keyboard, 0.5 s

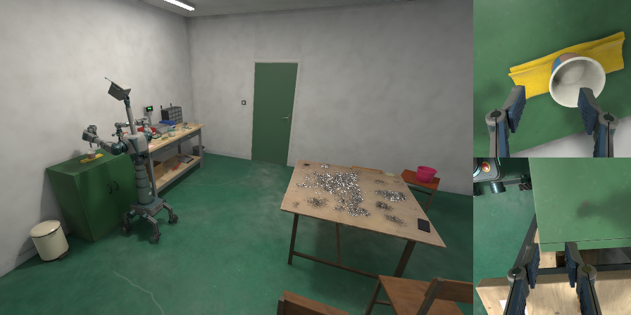R -1435 916 2598, 0 100 0, -92 -1 40, 30. L -1666 906 2422, -9 99 -9, -66 -12 -74, 61. Base. Camera 1958, 0 39 92, 100 -1 0

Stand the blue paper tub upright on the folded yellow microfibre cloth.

L> d66 r22 s58 z35
